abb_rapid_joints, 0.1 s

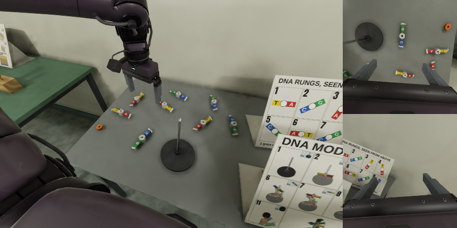R joints 34 108 -42 65 6 58 -102, 509 -668 376, 91 36 -20, 41 -80 43, 110. L joints -17 138 30 113 -73 43 133, 427 287 235, 0 0 -100, 12 99 0, 110. Torso joints 610. Base. Head 26 47. Camera 125 33 541, 61 30 -73, 44 -90 0
T_ROB_R: MoveAbsJ [33.9,108.5,-42.5,65.2,5.8,58.3,-102.5], vmax, fine, tool0;
T_ROB_R: g_MoveTo 110.0;
T_ROB_L: MoveAbsJ [-16.8,138.4,29.8,112.5,-72.9,43.4,132.9], vmax, fine, tool0;
T_ROB_L: g_MoveTo 110.0;
Set_torso [609.8];
Set_base [0.0,0.0,0.0];
Set_head [26.1,47.0];

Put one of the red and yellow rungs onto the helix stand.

T_ROB_L: MoveAbsJ [-15.6,138.8,27.7,112.2,-72.4,43.8,122.6], vmax, fine, tool0;
Set_head [26.0,47.0];
